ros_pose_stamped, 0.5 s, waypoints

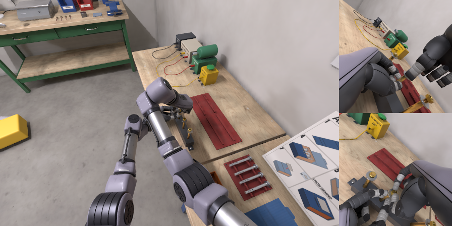R 654 -192 898, 1 1 -100, 20 -98 -1, 1, tips 16 35 107, 22 57 110, 5 45 63, -12 43 55, -28 40 51. L 661 -181 870, -24 -96 -16, -97 25 0, 4, tips 15 -38 124, 21 -57 125, 5 -57 125, -12 -43 56, -28 -41 51. Base. Head -16 52. Camera 233 -20 1457, 60 -17 -78, -27 -96 0
right_pose: {position: {x: 0.6542, y: -0.1917, z: 0.8984}, orientation: {x: -0.995, y: -0.100, z: -0.005, w: 0.004}}
right_gripper: {position: 0.0013}
right_thumb: {thumb_x: 0.0160, thumb_y: 0.0346, thumb_z: 0.1072}
right_index: {index_x: 0.0217, index_y: 0.0569, index_z: 0.1102}
right_middle: {middle_x: 0.0050, middle_y: 0.0448, middle_z: 0.0627}
right_ring: {ring_x: -0.0118, ring_y: 0.0430, ring_z: 0.0553}
right_little: {little_x: -0.0277, little_y: 0.0401, little_z: 0.0510}
left_pose: {position: {x: 0.6608, y: -0.1812, z: 0.8703}, orientation: {x: 0.468, y: -0.601, z: 0.398, w: 0.512}}
left_gripper: {position: 0.0042}
left_thumb: {thumb_x: 0.0151, thumb_y: -0.0378, thumb_z: 0.1240}
left_index: {index_x: 0.0213, index_y: -0.0567, index_z: 0.1250}
left_middle: {middle_x: 0.0050, middle_y: -0.0573, middle_z: 0.1249}
left_ring: {ring_x: -0.0118, ring_y: -0.0429, ring_z: 0.0560}
left_little: {little_x: -0.0278, little_y: -0.0405, little_z: 0.0512}
base: {forward: 0.0000, left: 0.0000, turn_left: 0.000}
head: {pan: -0.273, tilt: 0.902}

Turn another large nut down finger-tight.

right_pose: {position: {x: 0.6518, y: -0.1921, z: 0.8966}, orientation: {x: -0.998, y: 0.060, z: 0.001, w: 0.001}}
right_gripper: {position: 0.0000}
right_thumb: {thumb_x: 0.0167, thumb_y: 0.0410, thumb_z: 0.1045}
right_index: {index_x: 0.0207, index_y: 0.0474, index_z: 0.1046}
right_middle: {middle_x: 0.0050, middle_y: 0.0448, middle_z: 0.0626}
right_ring: {ring_x: -0.0117, ring_y: 0.0431, ring_z: 0.0553}
right_little: {little_x: -0.0275, little_y: 0.0402, little_z: 0.0509}
left_pose: {position: {x: 0.6594, y: -0.1825, z: 0.8700}, orientation: {x: 0.467, y: -0.601, z: 0.397, w: 0.513}}
left_gripper: {position: 0.0000}
left_thumb: {thumb_x: 0.0171, thumb_y: -0.0507, thumb_z: 0.1197}
left_index: {index_x: 0.0203, index_y: -0.0462, index_z: 0.1211}
left_middle: {middle_x: 0.0050, middle_y: -0.0534, middle_z: 0.1231}
left_ring: {ring_x: -0.0117, ring_y: -0.0430, ring_z: 0.0560}
left_little: {little_x: -0.0276, little_y: -0.0406, little_z: 0.0512}
base: {forward: 0.0001, left: 0.0000, turn_left: 0.000}
